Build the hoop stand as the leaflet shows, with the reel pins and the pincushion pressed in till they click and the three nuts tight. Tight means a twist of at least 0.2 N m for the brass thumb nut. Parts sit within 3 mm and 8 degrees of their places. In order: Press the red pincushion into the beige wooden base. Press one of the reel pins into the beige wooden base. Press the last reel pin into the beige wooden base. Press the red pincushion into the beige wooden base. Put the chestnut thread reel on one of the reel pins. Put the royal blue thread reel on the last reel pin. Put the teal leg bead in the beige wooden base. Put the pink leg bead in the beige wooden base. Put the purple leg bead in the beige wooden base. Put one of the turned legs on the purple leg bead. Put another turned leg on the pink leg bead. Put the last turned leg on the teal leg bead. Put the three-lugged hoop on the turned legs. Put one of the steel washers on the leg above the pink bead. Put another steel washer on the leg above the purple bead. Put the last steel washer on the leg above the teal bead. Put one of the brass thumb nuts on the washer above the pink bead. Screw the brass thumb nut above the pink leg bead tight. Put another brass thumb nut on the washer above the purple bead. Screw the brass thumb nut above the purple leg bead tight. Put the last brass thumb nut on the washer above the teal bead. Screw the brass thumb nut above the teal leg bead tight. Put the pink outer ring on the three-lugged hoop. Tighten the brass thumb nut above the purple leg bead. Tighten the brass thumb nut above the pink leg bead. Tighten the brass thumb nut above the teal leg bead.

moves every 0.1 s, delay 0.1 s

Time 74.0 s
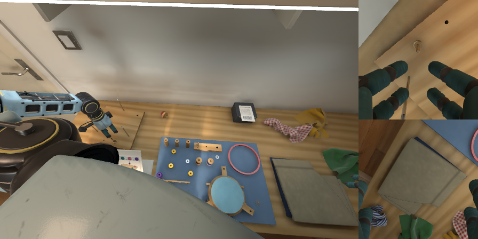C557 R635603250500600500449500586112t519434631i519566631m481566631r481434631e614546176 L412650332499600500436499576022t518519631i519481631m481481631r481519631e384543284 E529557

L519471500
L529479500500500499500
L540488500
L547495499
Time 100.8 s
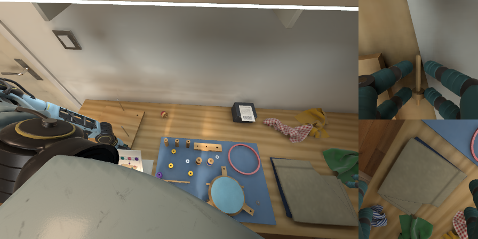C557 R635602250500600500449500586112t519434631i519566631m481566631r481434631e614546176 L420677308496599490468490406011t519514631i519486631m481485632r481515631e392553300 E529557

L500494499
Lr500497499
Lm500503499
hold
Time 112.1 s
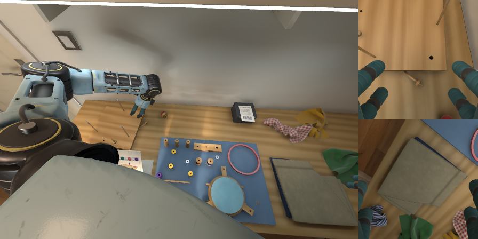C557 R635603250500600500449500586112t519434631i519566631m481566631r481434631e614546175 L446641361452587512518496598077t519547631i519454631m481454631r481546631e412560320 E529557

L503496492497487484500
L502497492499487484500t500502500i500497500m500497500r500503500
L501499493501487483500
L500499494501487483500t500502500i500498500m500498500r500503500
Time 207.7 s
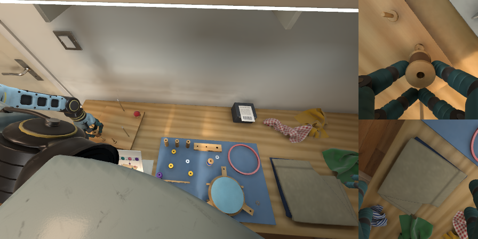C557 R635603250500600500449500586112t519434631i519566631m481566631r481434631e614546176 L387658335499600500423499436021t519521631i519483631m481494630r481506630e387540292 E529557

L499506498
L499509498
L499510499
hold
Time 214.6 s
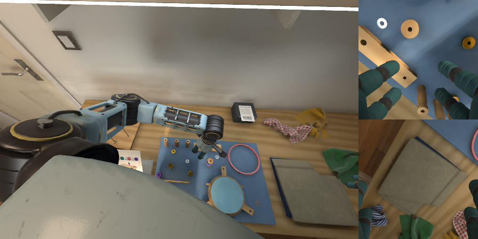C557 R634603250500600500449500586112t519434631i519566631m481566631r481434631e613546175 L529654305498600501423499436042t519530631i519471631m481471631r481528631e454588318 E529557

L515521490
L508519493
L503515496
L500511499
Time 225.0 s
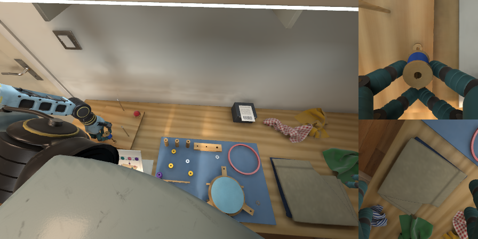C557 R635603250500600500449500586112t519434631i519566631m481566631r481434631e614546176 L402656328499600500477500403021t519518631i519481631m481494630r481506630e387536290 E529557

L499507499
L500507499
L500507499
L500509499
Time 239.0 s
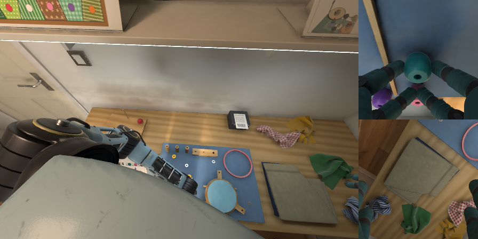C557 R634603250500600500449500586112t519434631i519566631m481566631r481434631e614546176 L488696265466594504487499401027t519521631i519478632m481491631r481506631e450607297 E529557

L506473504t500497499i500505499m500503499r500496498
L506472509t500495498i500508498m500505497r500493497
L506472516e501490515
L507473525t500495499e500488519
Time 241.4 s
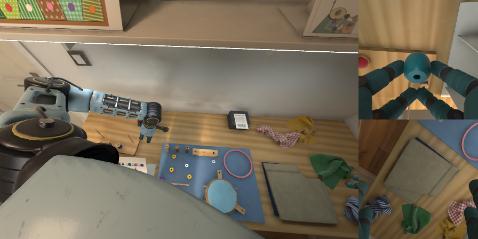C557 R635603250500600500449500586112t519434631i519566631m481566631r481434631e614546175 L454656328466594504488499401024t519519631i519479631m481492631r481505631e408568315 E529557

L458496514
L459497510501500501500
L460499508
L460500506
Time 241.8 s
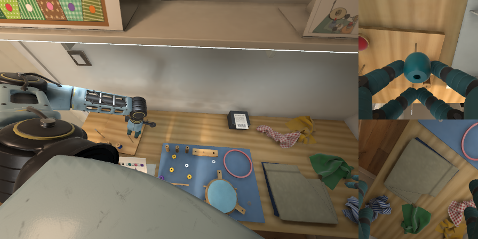C557 R635603250500600500449500586112t519434631i519566631m481566631r481434631e614546175 L439655333466594504488500401024t519519631i519479631m481492631r481505631e400560309 E529557

L460501506
L465503505
L471505505
L479507504
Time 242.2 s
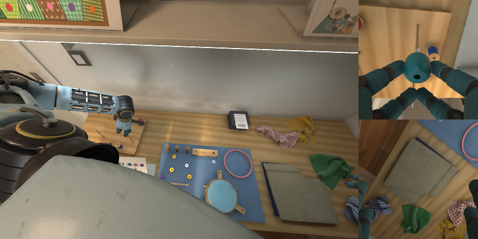C557 R635603250500600500449500586112t519434631i519566631m481566631r481434631e614546176 L426656336465594504488500401024t519519631i519479631m481492631r481505631e395555305 E529557

L486508502
L491509500
L496508499
L498507499
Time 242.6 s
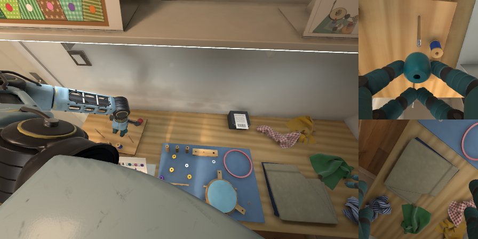C557 R635603250500600500449500586112t519434631i519566631m481566631r481434631e614546176 L420659337465594504488500401024t519519631i519479631m481492631r481505631e394554304 E529557

L500505500
hold
hold
hold
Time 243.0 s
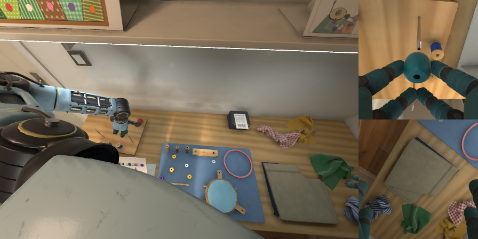C557 R635603250500600500449500586112t519434631i519566631m481566631r481434631e614546176 L420661337465594504488500401024t519519631i519479631m481492631r481505631e395555304 E529557

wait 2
L499502498501500498500
L499505497502500497500
L500507497
L500507498
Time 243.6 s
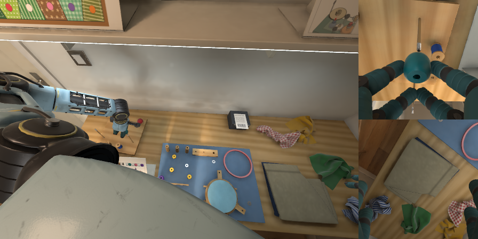C557 R635603250500600500449500586112t519434631i519566631m481566631r481434631e614546176 L420662337467594506488502401024t519519631i519479631m481492631r481505631e394555304 E529557

L500506498
L499505499501500500500
hold
hold
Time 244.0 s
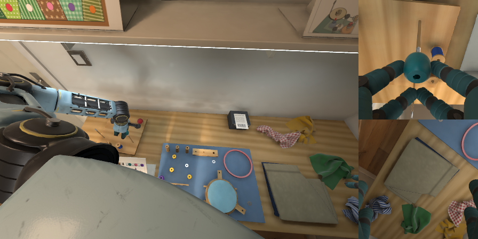C557 R635603250500600500449500586112t519434631i519566631m481566631r481434631e614546176 L420664336468594506488502401024t519519631i519479631m481492631r481505631e395556304 E529557

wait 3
L500501499
L500503498
L500504498
L499504499
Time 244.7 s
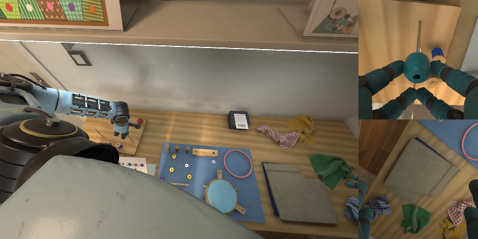C557 R635603250500600500449500586112t519434631i519566631m481566631r481434631e614546176 L421665336468594507488503401024t519519631i519479631m481492631r481505631e395556305 E529557

L499505499
L500505498
L500506498
L500506499
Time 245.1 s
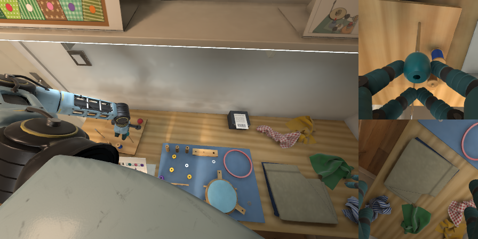C557 R635603250500600500449500586112t519434631i519566631m481566631r481434631e614546176 L421667336468594507488503401024t519519631i519479631m481492631r481505631e396558305 E529557

hold
hold
hold
L500504499
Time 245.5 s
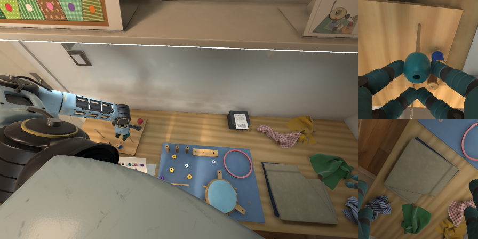C557 R635603250500600500449500586112t519434631i519566631m481566631r481434631e614546175 L421668336468594507488503401024t519519631i519479631m481492631r481505631e396559305 E529557

L500508499
L499513500
L499516500
L499519500
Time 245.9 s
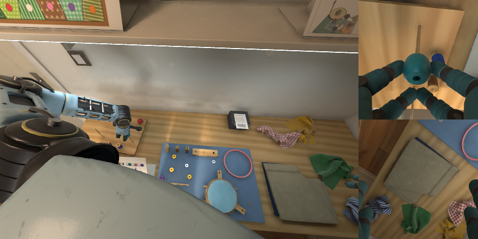C557 R635603250500600500449500586112t519434631i519566631m481566631r481434631e614546176 L421671336468594507488503401024t519519631i519479631m481492631r481505631e397560306 E529557

L500522499e510512507
L500524498
L500524499t500499500m500506498r500494497
L500522499t500499500
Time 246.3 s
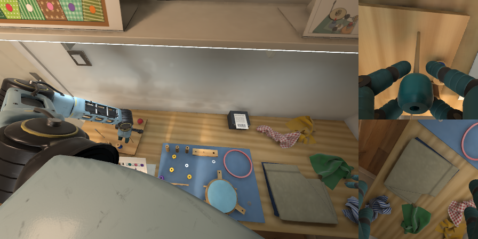C557 R635603250500600500449500586112t519434631i519566631m481566631r481434631e614546175 L421679336468594506488502401015t519516630i519485630m481492631r481505631e401565308 E529557

L499519499t500498501i500502501m500504500r500499500
L499516499t500498501m500504500
L499512499t500497501i500502501r500499500
L500507499t500496500i500503500
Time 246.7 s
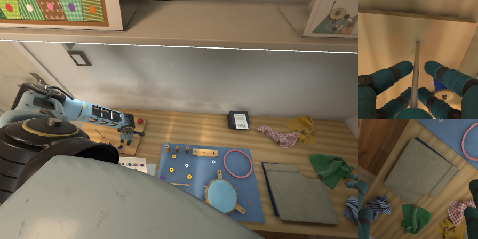C557 R635603250500600500449500586112t519434631i519566631m481566631r481434631e614546175 L420686336467594506488502401011t519514631i519486630m481492632r481506632e404570310 E529557

L499503499t500496500i500504500r500498499
Lt500495500i500499500
Lt500496500
Lt500495500
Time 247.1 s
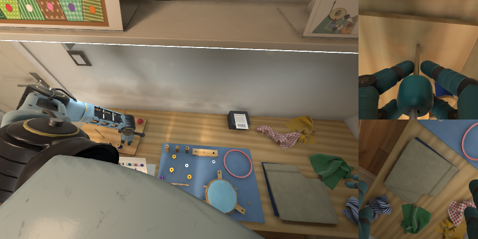C557 R635603250500600500449500586112t519434631i519566631m481566631r481434631e614546175 L420688336468594507488503401005t519509631i519488631m481493632r481506632e405571310 E529557

Lt500498500i500501500m500502499
Lt500504501i500497501m500497500r500503500
Lt500514501i500491501m500487500r500514500
Lt500520500i500486500m500480499r500520499
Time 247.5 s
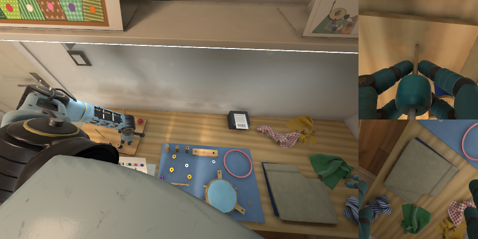C557 R635603250500600500449500586112t519434631i519566631m481566631r481434631e614546176 L420688336468594507488503401005t519508632i519486631m481492632r481507632e405572310 E529557

Lt500516499r500518499
hold
hold
Lm500498500
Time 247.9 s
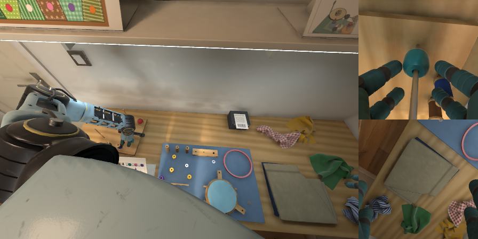C557 R635603250500600500449500586112t519434631i519566631m481566631r481434631e614546175 L420688336468594507488503401037t519527631i519473631m481474631r481526631e405571310 E529557

hold
hold
L502498499
L505496499
L510491499
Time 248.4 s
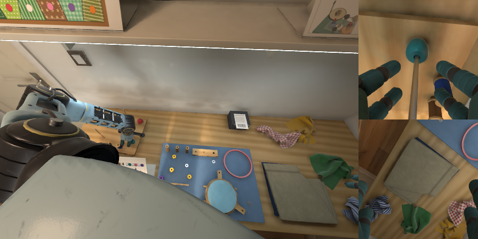C557 R635603250500600500449500586112t519434631i519566631m481566631r481434631e614546175 L421688336468594507488503401039t519528631i519472631m481472631r481528631e405571310 E529557

L514486498
L519481497
L524478496
L530477496
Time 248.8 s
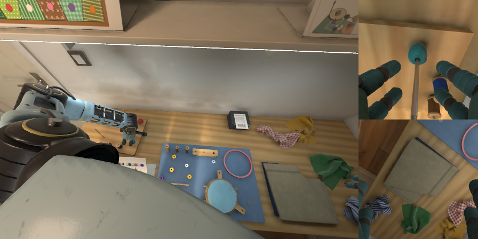C557 R635603250500600500449500586112t519434631i519566631m481566631r481434631e614546175 L426684336468594507488503401039t519528631i519472631m481472631r481528631e404570310 E529557

L535477494
L542479493
L547482491
L552485488e521512513
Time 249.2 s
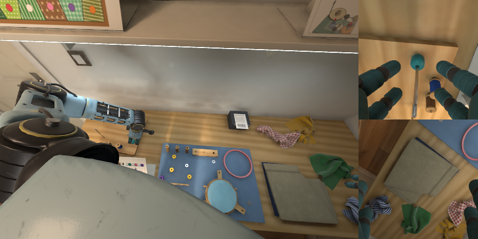C557 R635603250500600500449500586112t519434631i519566631m481566631r481434631e614546176 L438676334468594507488503401039t519528631i519472631m481472631r481528631e405569311 E529557

L555487484e526514514
L555490479499500500500
L553492476
L551495473
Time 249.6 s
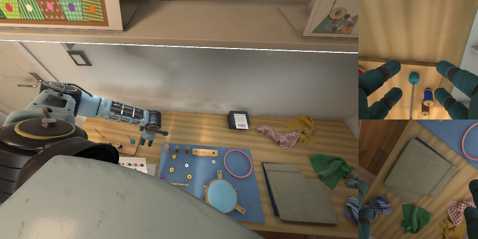C557 R635603250500600500449500586112t519434631i519566631m481566631r481434631e614546175 L457671328468594506488503401039t519528631i519472631m481472631r481528631e413574316 E529557

L550497470499500501500
L549501467
L548504465499500501500e543523502
L543505462
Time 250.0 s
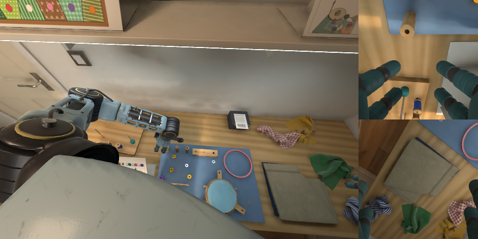C557 R635603250500600500449500586112t519434631i519566631m481566631r481434631e614546175 L476670318467594505488501401039t519528631i519472631m481472631r481528631e426583318 E529557

L536505460499500500500
L527505458499500500500
L517507457i500499500m500499500
L506508455
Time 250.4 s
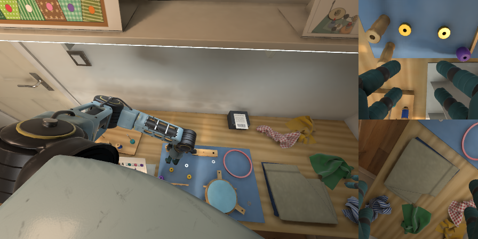C557 R634603250500600500449500586112t519434631i519566631m481566631r481434631e613546175 L489672304465594505488500401039t519528631i519472631m481472631r481528631e439590316 E529557

L496510452t500501500r500501500
L489509452e502513488
L485509453e499512488
L484510457e498511488
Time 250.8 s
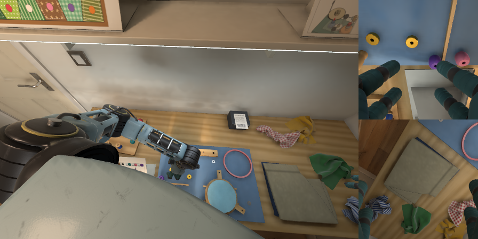C557 R634603250500600500449500586112t519434631i519566631m481566631r481434631e614546176 L490675287465594505488500401041t519529631i519472631m481472631r481529631e442596311 E529557

L483512461
L483513468
L483514474
L483514481
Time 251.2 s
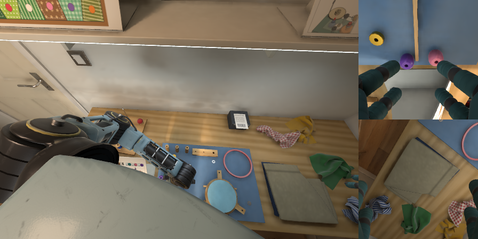C557 R634603250500600500449500586112t519434631i519566631m481566631r481434631e614546176 L484679273466594505488500401041t519529631i519471631m481472631r481529631e441600307 E529557

L482514487
L483513492
L486511495
L489508496
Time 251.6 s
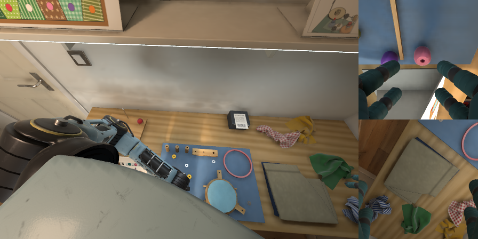C557 R635603250500600500449500586112t519434631i519566631m481566631r481434631e614546176 L479684268466594504488500401041t519529631i519471631m481472631r481529631e438602304 E529557

L492505497
hold
hold
hold
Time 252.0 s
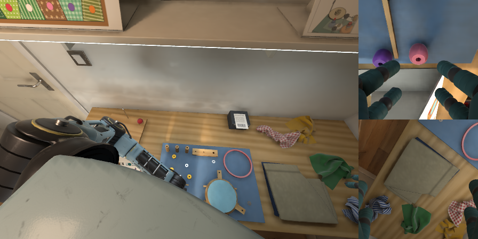C557 R635603250500600500449500586112t519434631i519566631m481566631r481434631e614546176 L476686267466594504488500401041t519529631i519471631m481472631r481529631e437602303 E529557

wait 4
L499500500
hold
hold
L498502500
L497504500
L496507500
L495510500
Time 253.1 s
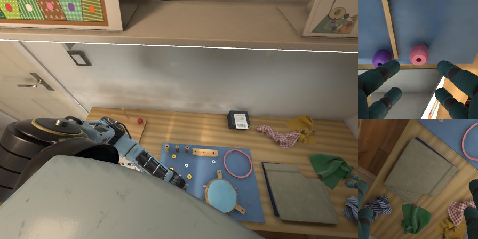C557 R635603250500600500449500586112t519434631i519566631m481566631r481434631e614546176 L475687267466594504488500401041t519529631i519471631m481472631r481529631e437602303 E529557

L494514499
L493517499t500499500i500502500m500502500r500498500
L492517499t500496499i500507499m500506499r500494499e503502498
L493516500t500499500i500501500m500501500r500499500
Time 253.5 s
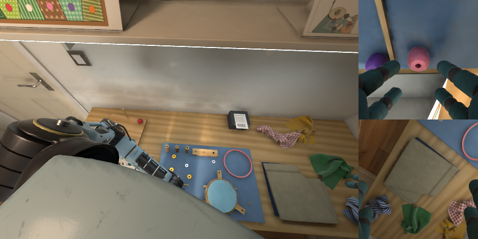C557 R635603250500600500449500586112t519434631i519566631m481566631r481434631e614546176 L473692267465594504488500401040t519528631i519472631m481472631r481528631e437603301 E529557

L494513501t500499500r500499500
L494511502i500498500r500501500
L496508501m500499500
L496506500
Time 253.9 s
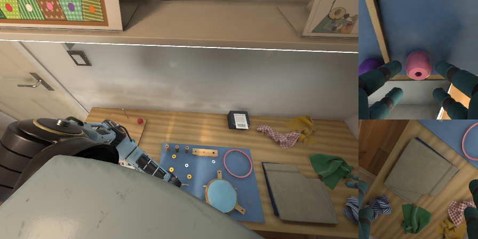C557 R635603250500600500449500586112t519434631i519566631m481566631r481434631e614546176 L472697267465594504488500401037t519527631i519473631m481473631r481526631e437603301 E529557

L498503499
hold
hold
Lt500495500i500505500m500505500r500496500
hold
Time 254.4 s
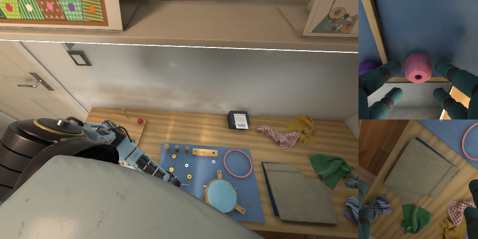C557 R635603250500600500449500586112t519434631i519566631m481566631r481434631e614546176 L471698267466594504488500401037t519526631i519473631m481473631r481527631e437604300 E529557

Lt500495500i500505500m500505500r500496500
Lt500495500i500505500m500505500r500496500
Lt500498500i500505500m500505500r500496500
Lt500501500i500499500m500505500r500496500
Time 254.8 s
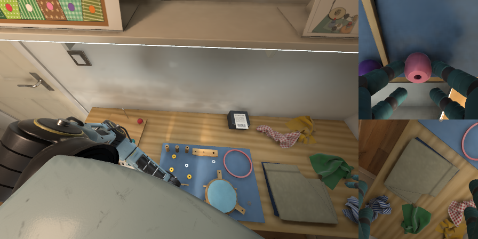C557 R635603250500600500449500586112t519434631i519566631m481566631r481434631e614546176 L471698267466594504488500401027t519521631i519478631m481480631r481522631e437604300 E529557

Li500499500m500505500r500496500
Lm500505500r500496500
Lm500505500r500496500
Lm500505500r500496500
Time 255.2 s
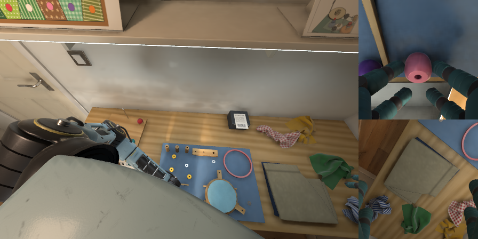C557 R635603250500600500449500586112t519434631i519566631m481566631r481434631e614546176 L471698267466594504488500401029t519522631i519477631m481485631r481517631e437604300 E529557

Lm500505500r500496500
Lm500505500r500496500
Lm500505500r500496500
Lm500505500r500496500
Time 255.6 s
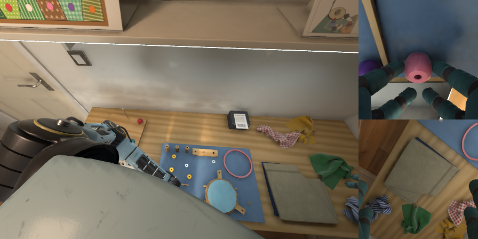C557 R635603250500600500449500586112t519434631i519566631m481566631r481434631e614546176 L471698267466594504488500401029t519522631i519477631m481491631r481512631e437604300 E529557

Lm500504500r500496500
Lr500496500
Lr500496500
Lr500495500
Lt500497499i500505498m500504498r500497498
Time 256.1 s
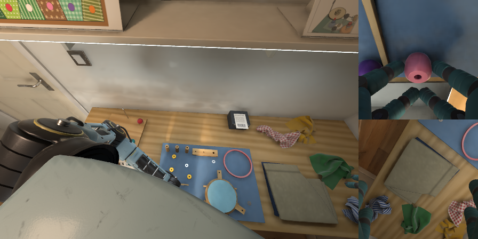C557 R635603250500600500449500586112t519434631i519566631m481566631r481434631e614546176 L471698267466594504488500401029t519522631i519477631m481494631r481508631e437604300 E529557

Lt500495499i500508498m500507497r500495497
Lt500498500i500502500m500502500r500497500
L499499500t500498499i500504499m500505498r500494498
L500497499t500496499i500507498m500508496r500491497
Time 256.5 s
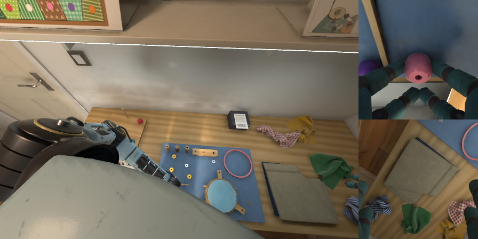C557 R635603250500600500449500586112t519434631i519566631m481566631r481434631e614546176 L471698267466594504488500401026t519521631i519478631m481494632r481508631e437604300 E529557

L501494500
L502492500t500496499m500509496
L502494500
hold
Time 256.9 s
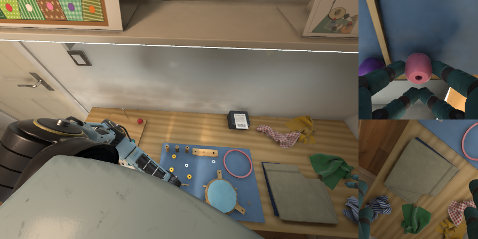C557 R635603250500600500449500586112t519434631i519566631m481566631r481434631e614546176 L472696267466594504488500401025t519521631i519479631m481495631r481507631e437603301 E529557

hold
hold
L502494500
L504487500
L506483501m500507497
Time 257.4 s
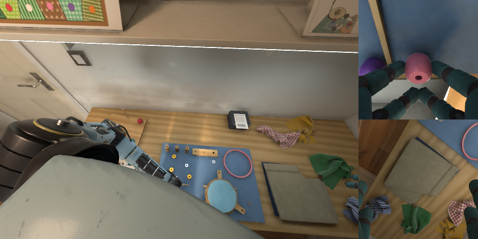C557 R635603250500600500449500586112t519434631i519566631m481566631r481434631e614546176 L473695267466594504488500401025t519521631i519479631m481495631r481507631e437603301 E529557

L507482502i500506499r500493497
L509481503
L510480505
L513480510
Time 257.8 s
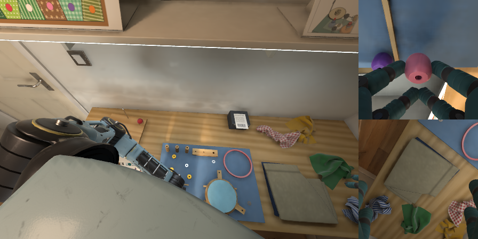C557 R635603250500600500449500586112t519434631i519566631m481566631r481434631e614546176 L476689268466594504488500401025t519521631i519479631m481495631r481507631e437602303 E529557

L516480517e508493512
L519479525e510490515
L521477533
L518477539
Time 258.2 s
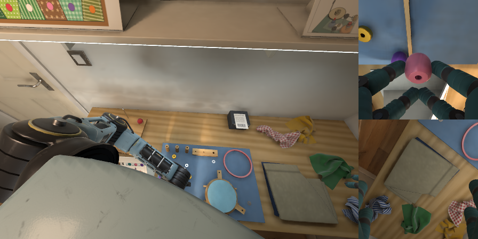C557 R635603250500600500449500586112t519434631i519566631m481566631r481434631e614546176 L481681274466594504488500401025t519521631i519479631m481495631r481507631e439599307 E529557

L513478543
L507477545
L502476546
L497475546
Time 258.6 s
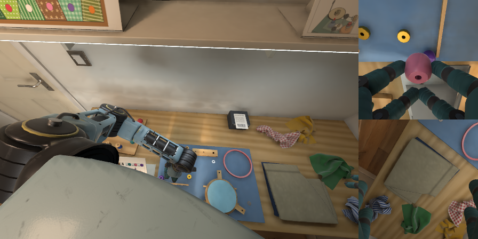C557 R634603250500600500449500586112t519434631i519566631m481566631r481434631e613546176 L487673288466594504488500401025t519521631i519479631m481495631r481507631e439594313 E529557

L492475546
L485478544e482476514
L478482542
L469487537
